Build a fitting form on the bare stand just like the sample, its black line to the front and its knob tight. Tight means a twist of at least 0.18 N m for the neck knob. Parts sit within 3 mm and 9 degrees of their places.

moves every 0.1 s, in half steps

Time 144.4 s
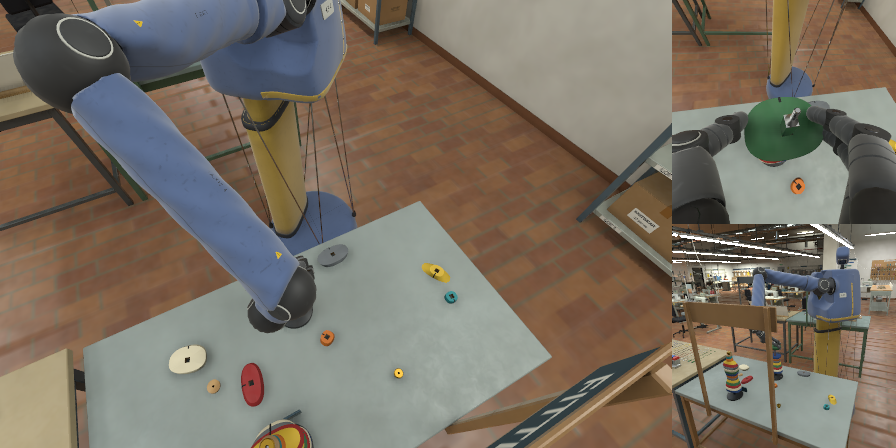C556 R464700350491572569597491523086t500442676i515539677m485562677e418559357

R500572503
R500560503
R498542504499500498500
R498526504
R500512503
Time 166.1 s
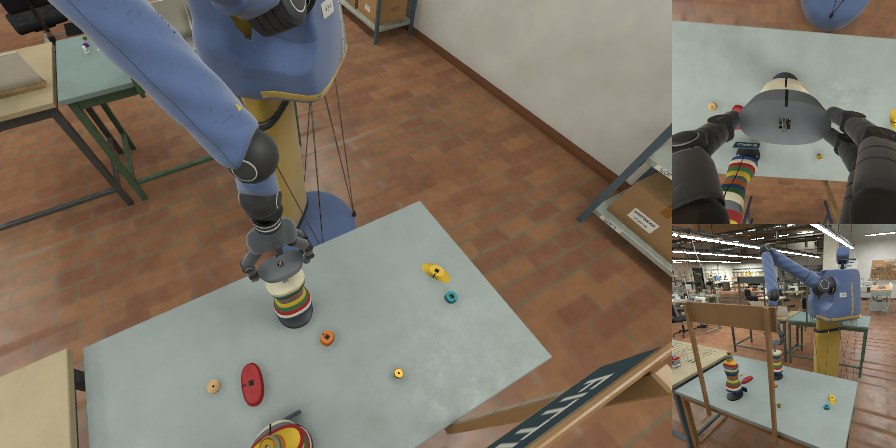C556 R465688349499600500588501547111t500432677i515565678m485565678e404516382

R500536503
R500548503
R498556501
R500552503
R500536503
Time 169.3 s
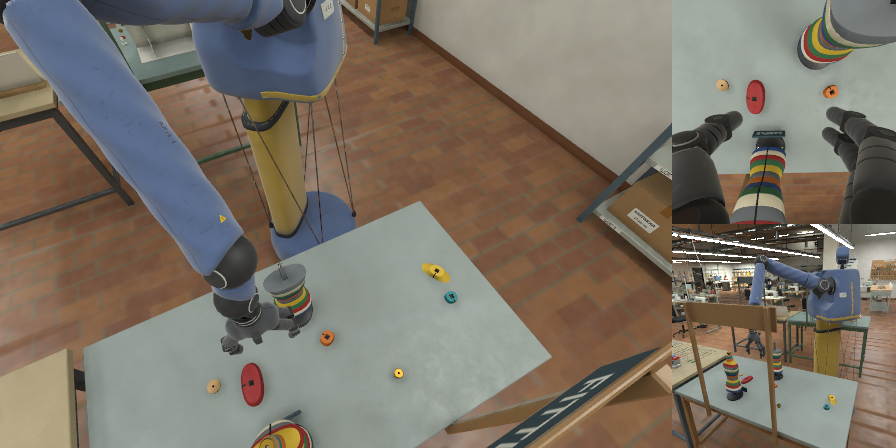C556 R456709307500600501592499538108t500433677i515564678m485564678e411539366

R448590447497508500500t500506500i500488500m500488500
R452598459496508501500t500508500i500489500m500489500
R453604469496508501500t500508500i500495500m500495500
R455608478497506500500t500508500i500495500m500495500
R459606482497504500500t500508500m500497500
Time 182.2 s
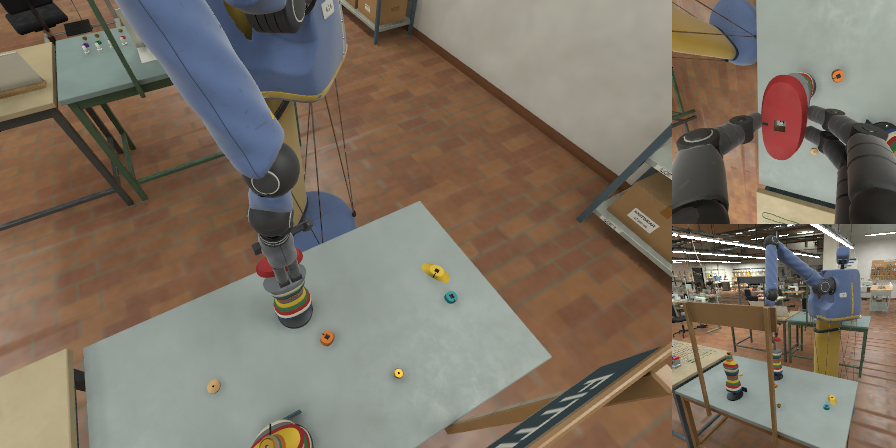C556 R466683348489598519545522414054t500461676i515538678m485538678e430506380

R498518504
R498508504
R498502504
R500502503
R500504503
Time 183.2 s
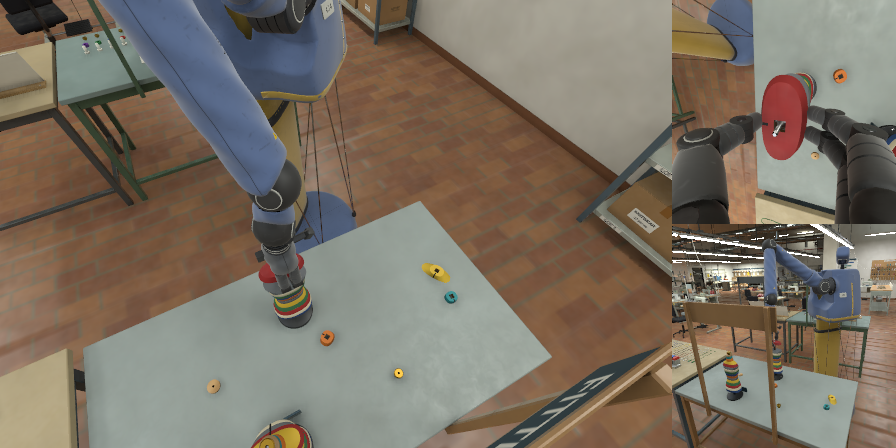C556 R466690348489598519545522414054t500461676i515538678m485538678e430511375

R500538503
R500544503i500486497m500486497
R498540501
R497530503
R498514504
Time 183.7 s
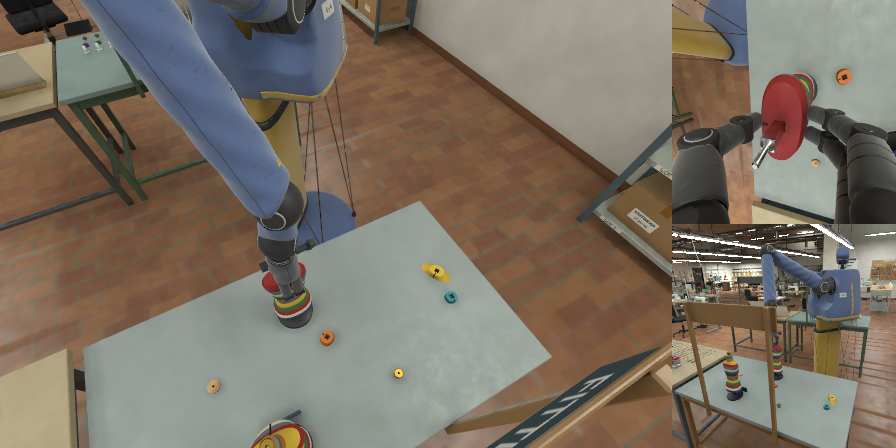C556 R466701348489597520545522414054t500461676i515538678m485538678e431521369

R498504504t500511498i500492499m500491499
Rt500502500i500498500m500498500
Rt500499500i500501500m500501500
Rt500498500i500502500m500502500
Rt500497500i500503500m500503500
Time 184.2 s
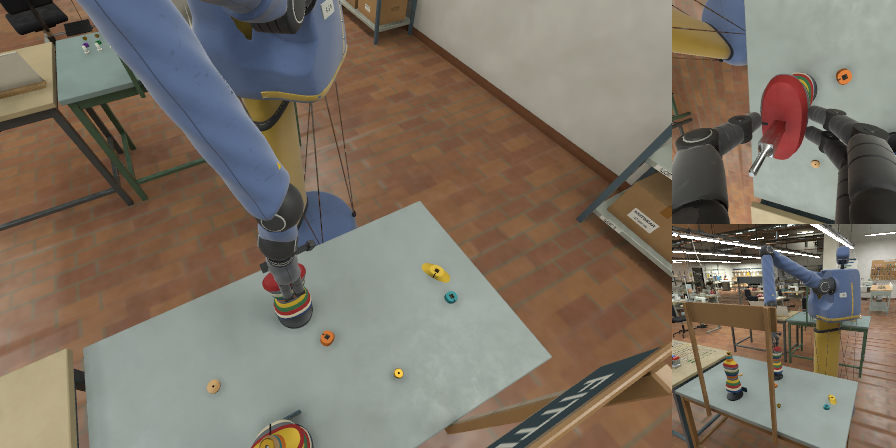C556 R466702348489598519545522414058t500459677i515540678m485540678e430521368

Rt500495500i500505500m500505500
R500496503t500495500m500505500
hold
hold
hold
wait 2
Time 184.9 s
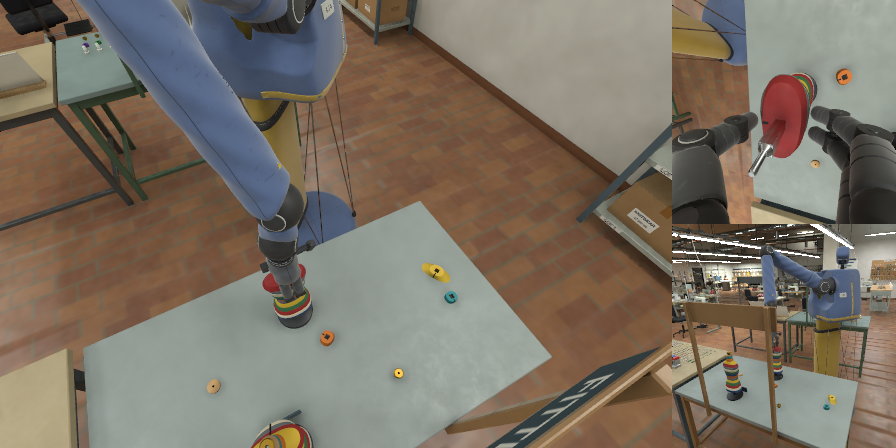C556 R466702348489598519545522414069t500454676i515545678m485545678e431521368

R503480503
R510462505
R532456513
R555462522
R572496536500498500500
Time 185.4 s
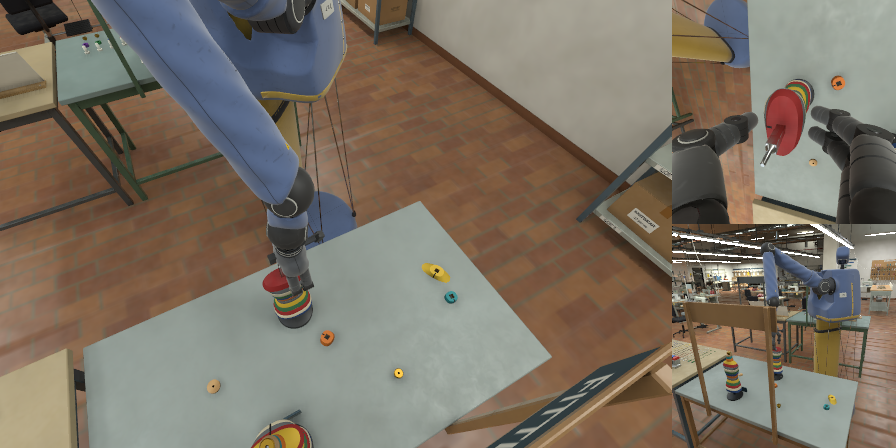C556 R473694351489598519545522413069t500454676i515545678m485545678e431517371

R581534552500496500500t500504500i500497500m500496500e528556458
R574564563499484498500t500505500e537576448
R564576566495468497500t500503500i500497500m500497500
R554576564491452492500t500505499i500496499m500496499
R545572559490440488500t500499500i500499500m500499500
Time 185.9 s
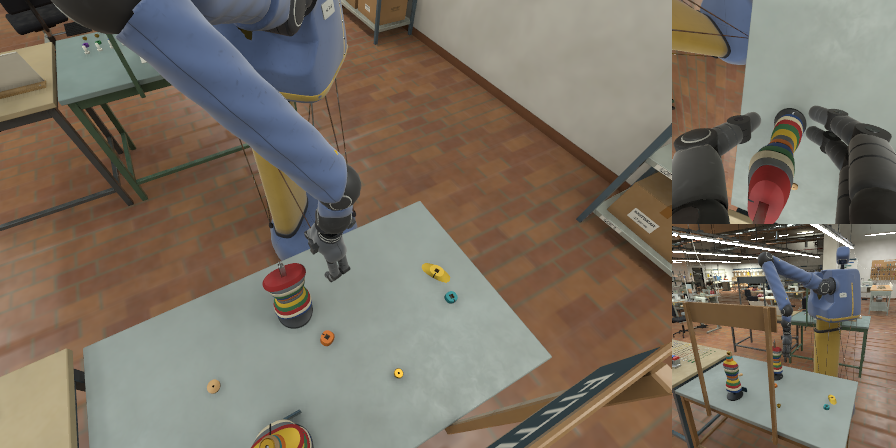C556 R493711366488598513565518426060t500458676i515541678m485541678e440536359

R544570555490436485500t500499500
R548570554490434485500
R554566549492436488500
R557562543497438490500e492628472
R547546531499450493500
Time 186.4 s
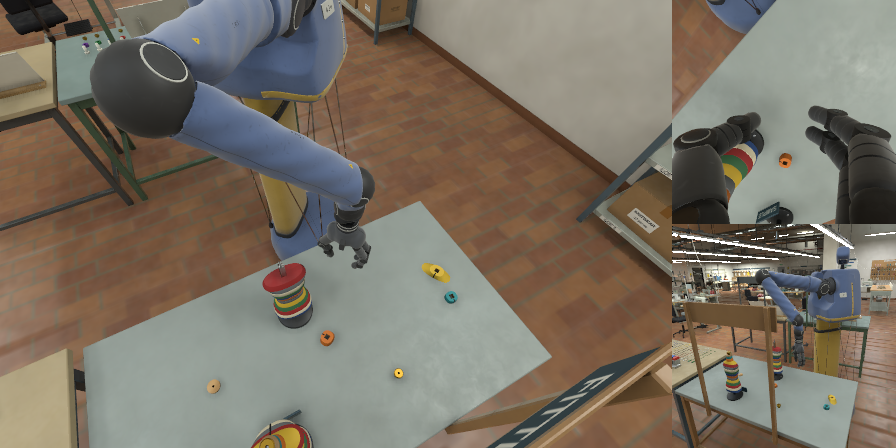C556 R507731379496600501597505478061t500458676i515541678m485541678e440567349

R535530523497464497500
R531522521499472498500
R530522520499474498500
R529522515499472498500
R533520514499472498500
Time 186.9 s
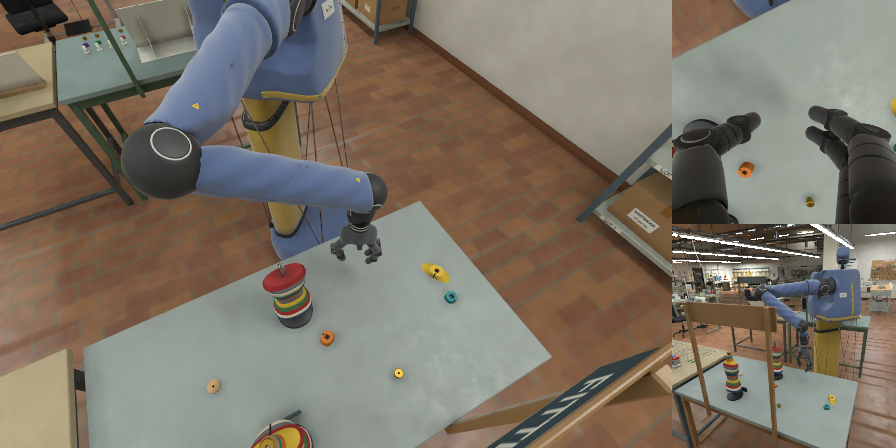C556 R516739384497600500600503509061t500458676i515541678m485541678e433597349

R537520513498472501500e483632517
R540520513498472501500e498626520
R544520515498470501500e511614519
R548522514498466501500e524608522
R563522512497456500500
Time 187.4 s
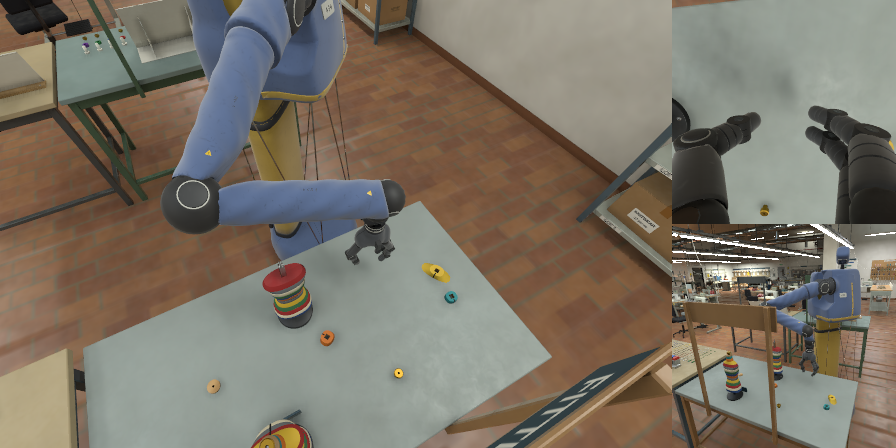C556 R528745387497600500593503537061t500458676i515541678m485541678e433630354

R571524516497448500500
R577520514499448498500e560576518
R579518509500452497500e562550511
R579516507500458497500e562532505
R578512502500470497500e568520503
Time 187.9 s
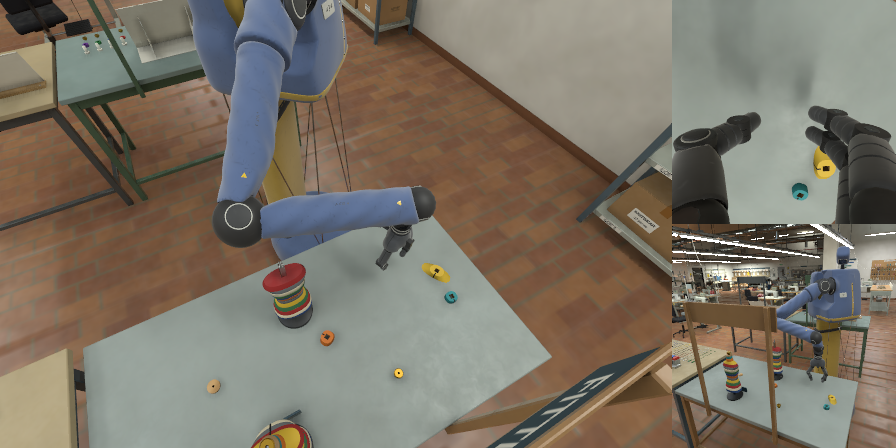C556 R550752389499600499566501575061t500458676i515541678m485541678e450649358

R580506498500480497500e567512501
R581506497500484497500e568510503
R583506496e574508503
R586504493e578508505
R587504492e579508509
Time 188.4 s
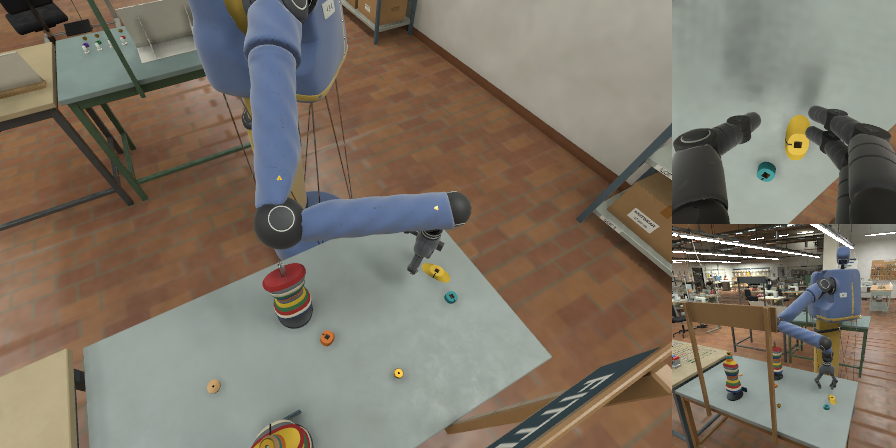C556 R573755388500600500556500583061t500458676i515541678m485541678e472653360

R586506490e577508514
R572508492e566508513
R544512497e541504508
R519512497499500498500e518500503
hold
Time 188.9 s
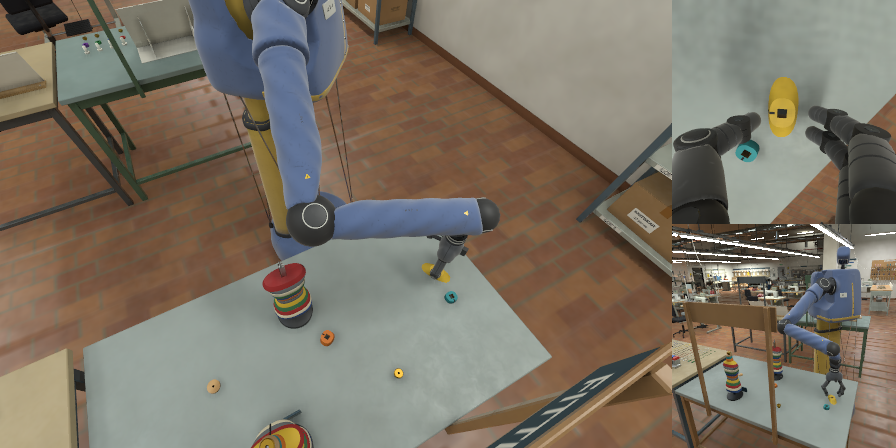C556 R590758385500600500556500583061t500458676i515541678m485541678e487654362

hold
hold
R500496503
hold
hold
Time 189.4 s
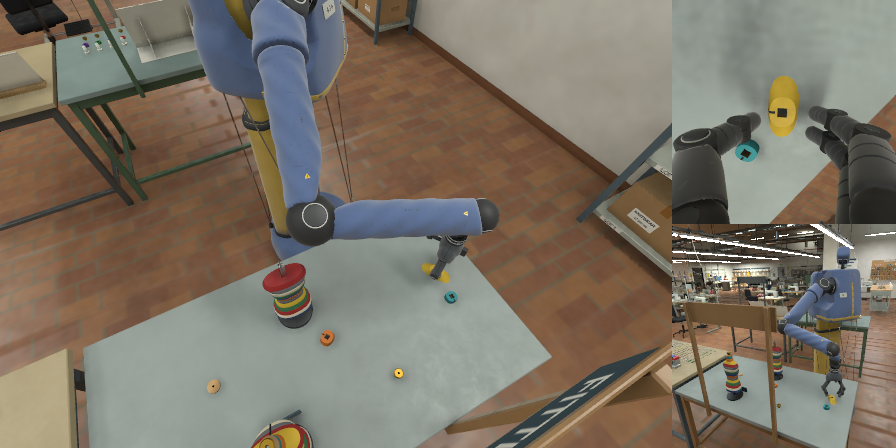C556 R590758385500600500556500583061t500458676i515541678m485541678e487654362

hold
R495510504e503492497
R494522505e505484493
R495524504e509482492
R497522503e508484494
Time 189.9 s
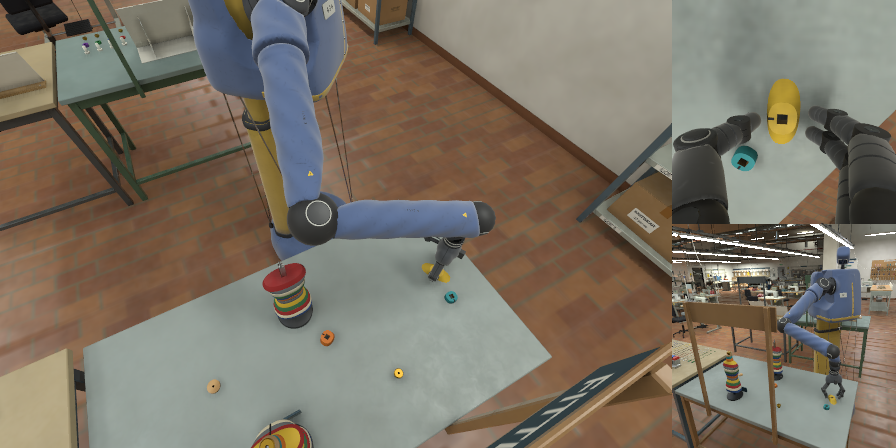C556 R589764386500600500556500583061t500458676i515541678m485541678e488651361

R497516503e506486495
R497508503t500504500i500496500m500496500e505490496
Rt500512500i500488500m500488500e502496499
R498496501i500488500m500488500
Rt500503500i500498500m500498500
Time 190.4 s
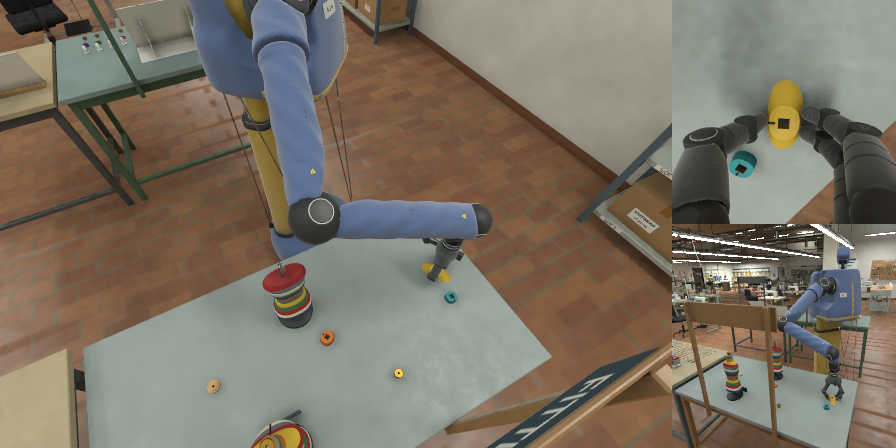C556 R589766385500600500556500583041t500468676i515531678m485531678e489648360

Rt500503499i500498499m500497499
Rt500506499i500495499m500495499
R500498503t500510497i500492498m500491498
R505496509t500509498
R510496518500502500500t500509498i500493499
R519496531500512500500e531496505
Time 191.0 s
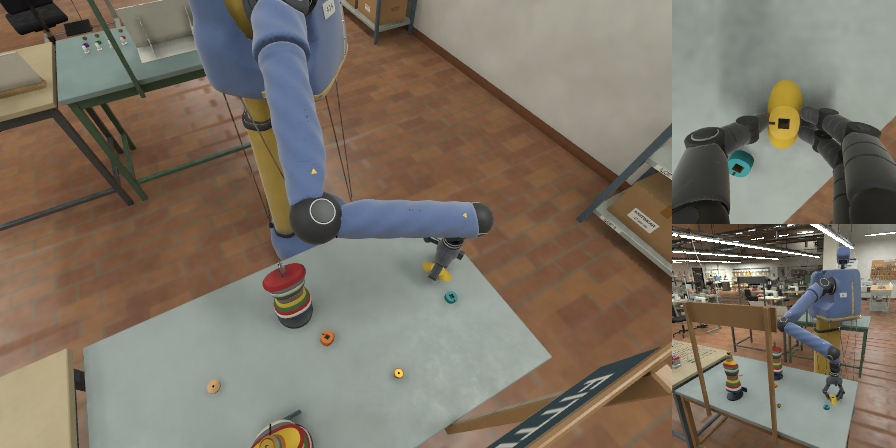C556 R590766387500600500557500582038t500469676i515530677m485530678e490649361

R530498545500522500500e546494508
R541496557500530500500e558496513
R547496565500536500500e565502518
R551498567498540501500e571500522
R549498564498538501500e569502526
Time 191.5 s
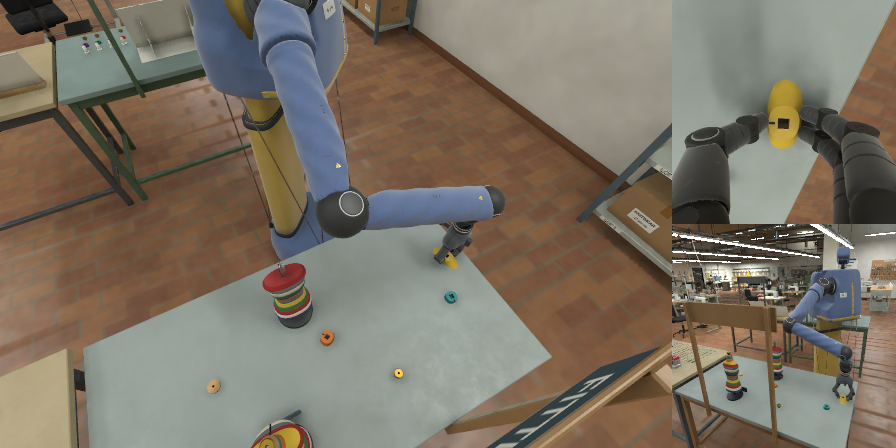C556 R602766402500600500579500562038t500469676i515529678m485529677e506648364

R542498556500530500500e559500523
R533500545500522500500e550494518
R524498532500512500500e534496513
R513498518500504500500t500507498i500496499m500495499e518502509
R503498510t500502500i500498500m500498500
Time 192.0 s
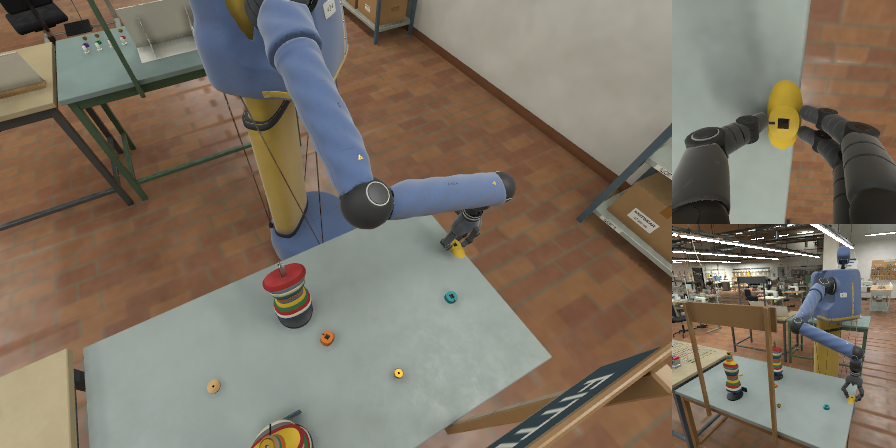C556 R610766413500600500589500546038t500469676i515529678m485529677e517647369

Rt500499500i500501500m500501500
R497498503500500500500t500498500i500502500m500502500
R498498501t500497500i500504500m500504500
Rt500496500i500505500m500505500
Rt500493500i500507500m500507500
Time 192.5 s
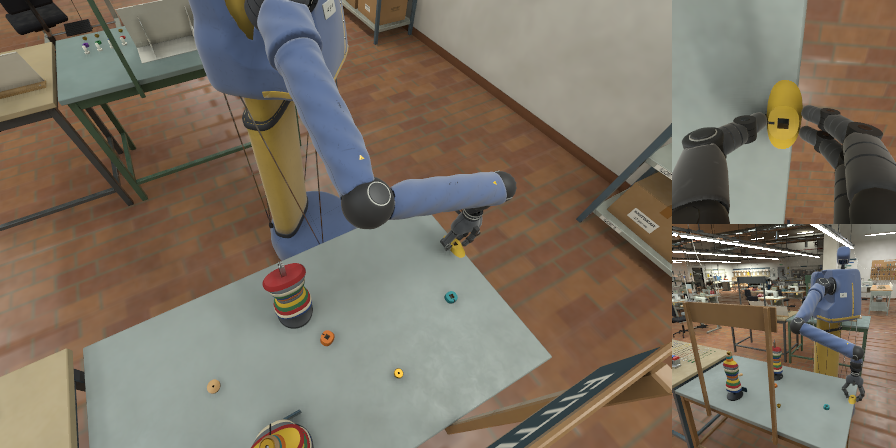C556 R611766413500600500589500546046t500465677i515533678m485533678e518647369

hold
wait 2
Ri500501500
hold
hold
R502502506493500514500e555486522
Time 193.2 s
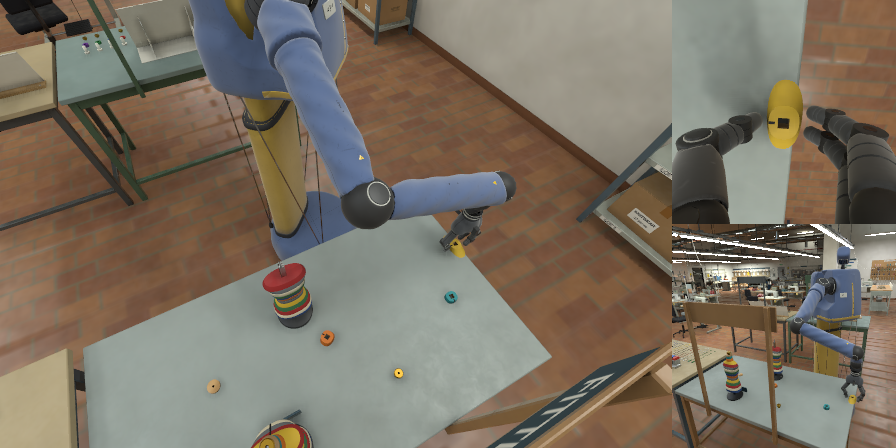C556 R610766413500600500589500546057t500460677i515539678m485538678e518647369

R504506507486500527500e608470545
R509502508484500527500e615466552
R507500505485500523500e594474549
R503496503492500515500e557486533
hold
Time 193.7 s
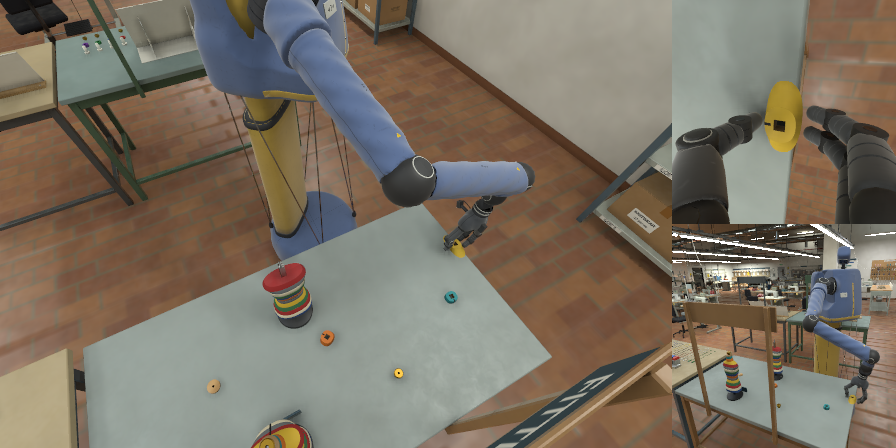C556 R612767413480597490586523545057t500459677i515539678m485539678e540640379

hold
hold
hold
hold
R500498503
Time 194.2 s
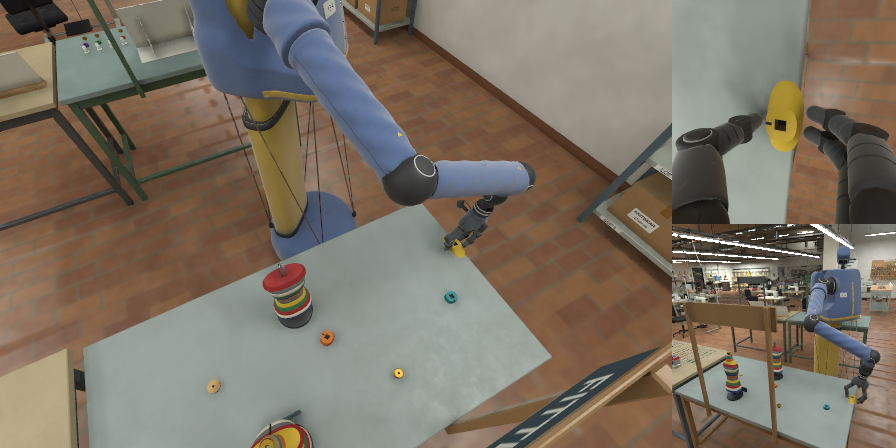C556 R611767414479597489586523545057t500459677i515539678m485539678e541640380

hold
R498498501e507494502
R498500501t500505500i500495500m500496500e510490502
hold
R500496503t500505500i500495500m500496500
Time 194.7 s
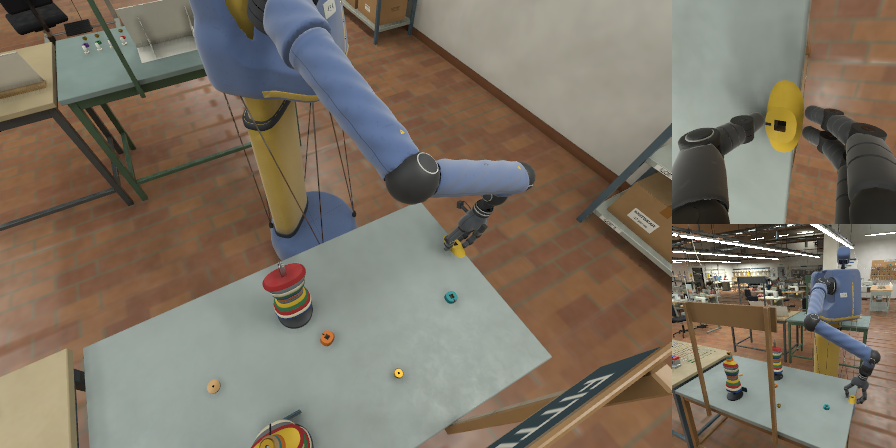C556 R611768413479597489586524545050t500463677i515536678m485536678e542638380

Rt500505500i500495500m500496500
Rt500501500i500500501m500496500
Ri500499500m500501500
Rt500507498i500494498m500496499
Rt500515496i500489497m500491498
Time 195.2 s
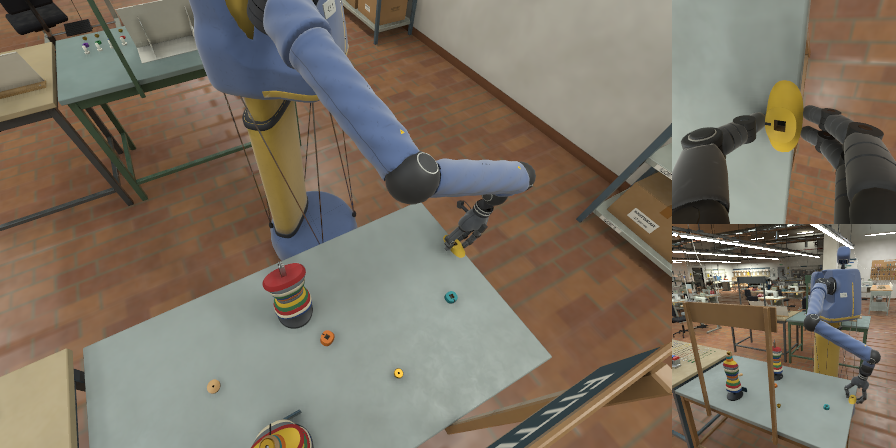C556 R611768413479597489586524545045t500466676i515533678m485534678e542638380

Rt500519495i500486497m500487497
Rm500487497
Ri500485497m500486497
Ri500485496
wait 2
R490480501e501480492
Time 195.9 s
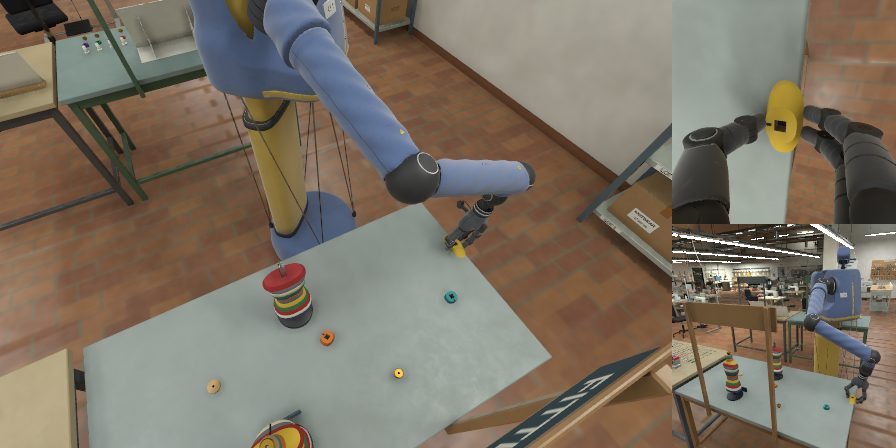C556 R611767414479597489586524545044t500467676i515533678m485533678e542638380

R477460498499502498500e498452479
R448444489499508498500e485420460
R417436479500514500500e461406444
R400434472501528502500e444404440
R389438468503540503500e428414440
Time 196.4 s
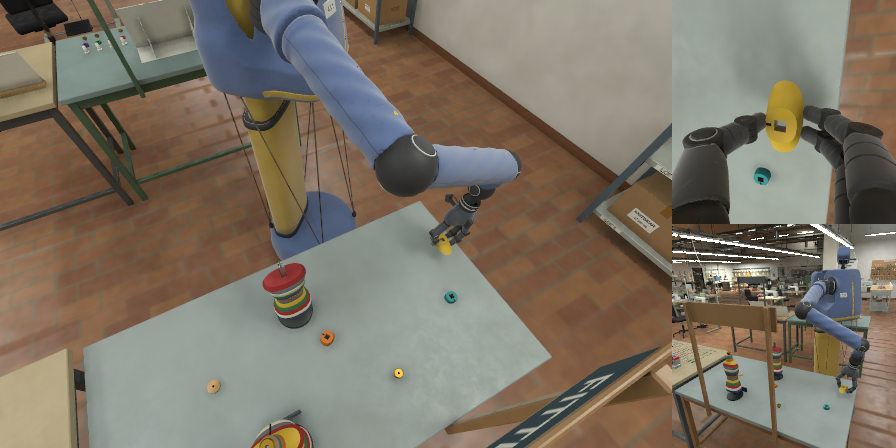C556 R592752408479597492593523530044t500467676i515533678m485533678e534616367

R385440463503548503500e400442438
R385442463501554502500e377464439
R385440466501556502500
R390438472503554503500
R392434471501554504500
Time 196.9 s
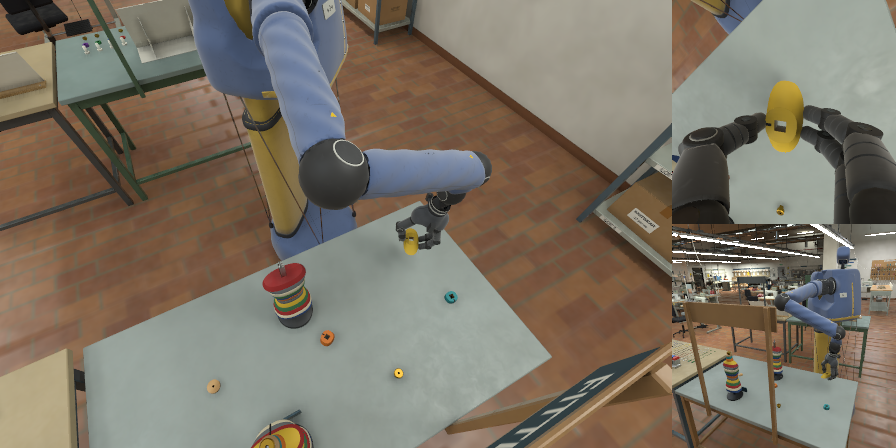C556 R561736399478597504596522482044t500467676i515533678m485533678e500604351

R395434468500554503500
R397436464501552502500
R401438460501550502500
R404438461501550502500
R409436464501548502500
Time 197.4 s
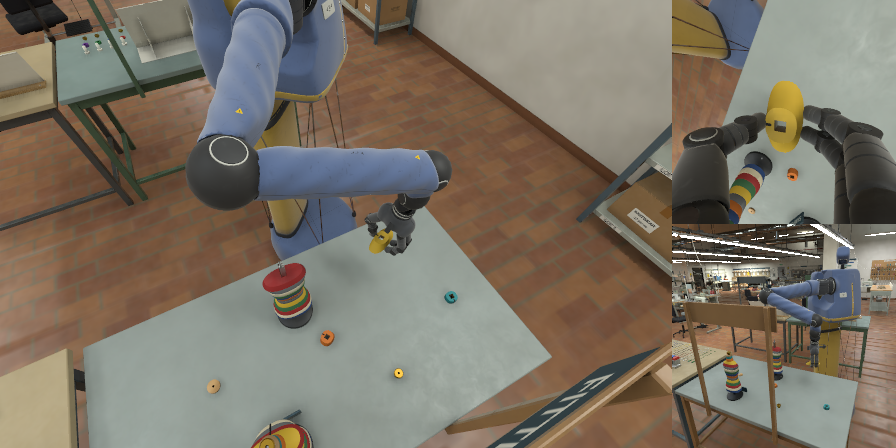C556 R533719388483597514576522438044t500467676i515533678m485533678e457597346

R408430465501548502500
R408426465500548503500
R420434471500538503500
R448454481501522502500
R467470486503510503500
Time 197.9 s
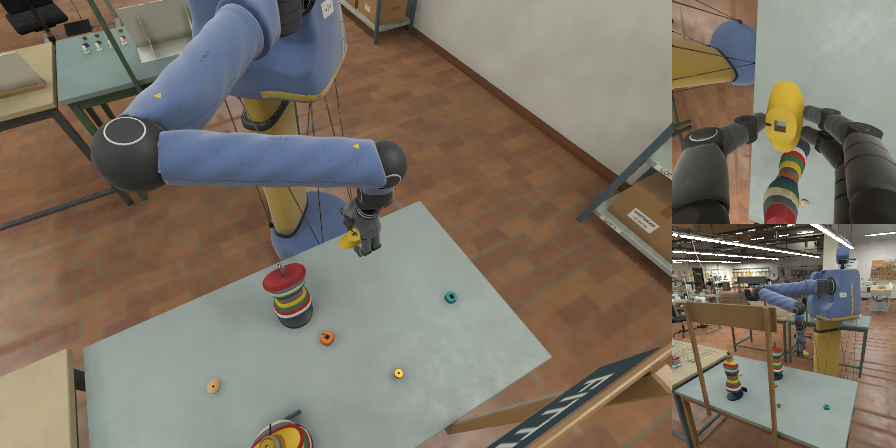C556 R513703380488597520551523417044t500467676i515533678m485533678e422593351

R476476487501506502500
R473474486498506501500
R468472487498506501500
R466468487501506502500
R461464485e465448514
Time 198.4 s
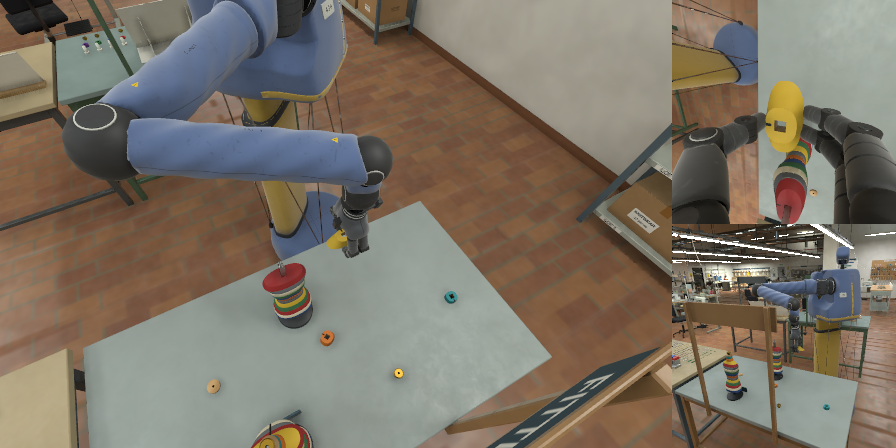C556 R505696376489597521546524414044t500467676i515533678m485533678e411590355

R459460480e465444517
R454456476e456444522
R447450471e447444527
R435440463e445436534
R421432449e440422543
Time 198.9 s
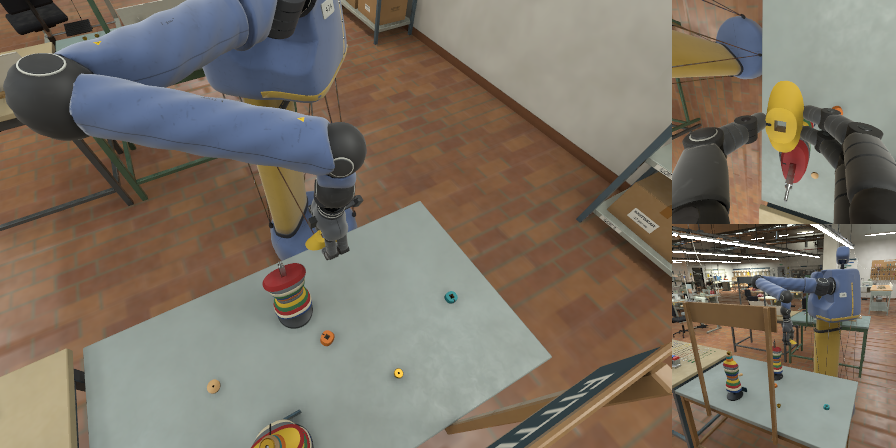C556 R491683366489597521546524414044t500467676i515533678m485533678e399574362

R410438440e436428549
R407454437e441442548
R414480442
R426500450
R449510467e489466517
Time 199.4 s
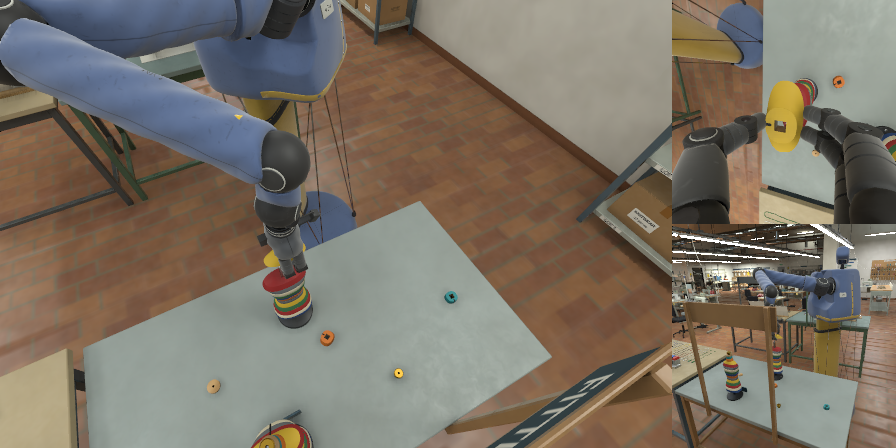C556 R468676350489597522546524415044t500467676i515533678m485533678e384559374

R471510485e505460509
R487504498e505476503
R497498503497500500500
hold
hold
